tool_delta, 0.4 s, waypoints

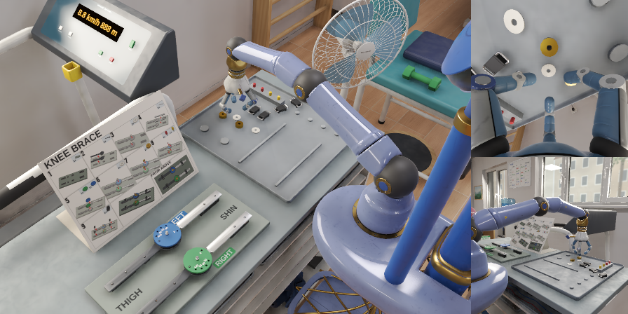R 13 1085 1298, 0 100 0, -95 0 30, 48, tips 0 -31 134, 28 16 135, -28 16 135. Base. Camera 1138, 1 72 69, 100 -1 0

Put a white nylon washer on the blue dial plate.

R500500515500500500496t500499499i496498498m504497498 B500500500
